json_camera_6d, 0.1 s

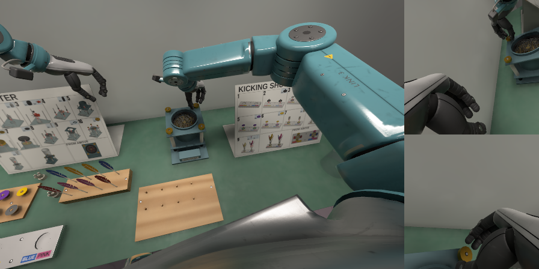R -28 -133 571, 0 60 80, 52 -68 51, 31, tips 15 24 124, 21 70 125, 4 70 125. L -358 -135 460, 0 60 80, -57 66 -50, 19, tips 15 -30 125, 21 -64 126, 4 -64 125. Base. Head -19 53. Camera 538, 0 -60 -80
{"right": {"position": [-0.028, -0.133, 0.571], "rotation": [-0.854, -0.414, 0.315, 0.521, -0.683, 0.512], "gripper": 0.031, "thumb": [0.015, 0.024, 0.124], "index": [0.021, 0.070, 0.125], "middle": [0.004, 0.070, 0.125]}, "left": {"position": [-0.358, -0.135, 0.460], "rotation": [0.823, 0.452, -0.343, -0.568, 0.656, -0.497], "gripper": 0.019, "thumb": [0.015, -0.030, 0.125], "index": [0.021, -0.064, 0.126], "middle": [0.004, -0.064, 0.125]}, "base": [0.000, 0.000, 0.000], "head": [-0.331, 0.921]}

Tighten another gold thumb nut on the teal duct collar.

{"right": {"position": [-0.028, -0.132, 0.571], "rotation": [-0.984, -0.143, 0.110, 0.180, -0.787, 0.590], "gripper": 0.031, "thumb": [0.016, 0.023, 0.124], "index": [0.021, 0.070, 0.125], "middle": [0.004, 0.069, 0.125]}, "left": {"position": [-0.358, -0.135, 0.460], "rotation": [0.823, 0.452, -0.343, -0.568, 0.657, -0.496], "gripper": 0.019, "thumb": [0.015, -0.030, 0.125], "index": [0.021, -0.065, 0.126], "middle": [0.004, -0.064, 0.125]}, "base": [0.000, 0.000, 0.000], "head": [-0.329, 0.921]}
